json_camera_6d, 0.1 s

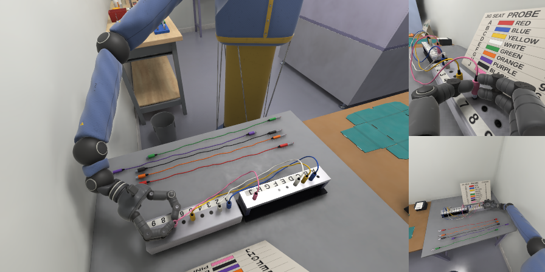R -87 256 533, 88 45 -11, -42 66 -63, 6, tips 0 -18 159, 15 10 160, -15 13 161. Base. Camera 652, -5 -68 -73
{"arm": {"position": [-0.087, 0.256, 0.533], "rotation": [0.213, -0.598, -0.772, -0.416, 0.660, -0.626], "gripper": 0.006, "thumb": [0.000, -0.018, 0.159], "index": [0.015, 0.010, 0.160], "middle": [-0.015, 0.013, 0.161]}, "base": [0.000, 0.000, 0.000]}

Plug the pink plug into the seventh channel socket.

{"arm": {"position": [-0.087, 0.258, 0.537], "rotation": [0.214, -0.598, -0.773, -0.416, 0.660, -0.626], "gripper": 0.000, "thumb": [0.000, -0.011, 0.155], "index": [0.015, 0.008, 0.160], "middle": [-0.015, 0.004, 0.157]}, "base": [0.000, 0.000, 0.000]}
